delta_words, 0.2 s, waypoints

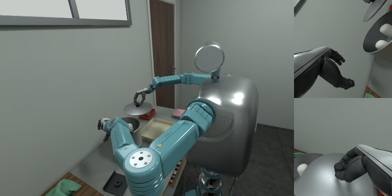R -111 480 981, -35 82 -46, -86 -8 51, 22, tips 15 27 124, 21 67 126, 4 60 125. L -282 474 631, -51 84 18, 40 41 -82, 63, tips 15 -8 125, 21 -86 126, 4 -86 125. Base. Camera 851, -4 41 91, 100 9 0

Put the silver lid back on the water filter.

R left 29 up 1 near 41 cw 4 close 15t501509498i500495499m500497499 L right 0 tipaway 0 close 1t500500500m499500500 B500500500
